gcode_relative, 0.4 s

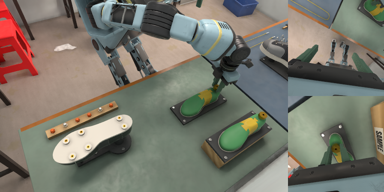R 592 -45 89, 0 0 -100, 89 -45 0, 25. L 342 129 322, 0 0 -100, 0 -100 0, 110. Base. Camera 736 -699 738, -40 47 -79, 72 70 5

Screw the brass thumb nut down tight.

T1 G91 G1 X0.2 Y-0.4 Z-0.1 A0.0 B0.0 C0.7 S36.0
